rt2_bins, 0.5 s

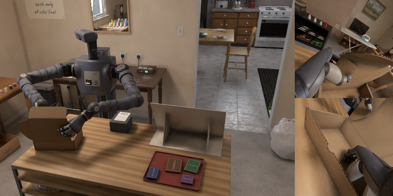R 612 -83 16, 3 2 -100, 76 65 4, 30, tips 13 30 121, 20 75 125, 4 75 125, -12 78 122, -28 80 109. L 723 57 160, 27 -87 -41, -96 -29 0, 25, tips 15 -16 124, 21 -55 126, 4 -57 125, -12 -51 121, -28 -58 109. Base. Camera 1844 808 945, -88 -20 -43, -21 98 -3

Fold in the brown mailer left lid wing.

0 128 128 128 128 128 128 137 128 128 128 128 128 128 128 128 128 128 128 128 128 128 128 128 128 128 128 128 128 255 129 111 125 127 135 125 128 131 127 128 130 129 128 132 128 128 128 128
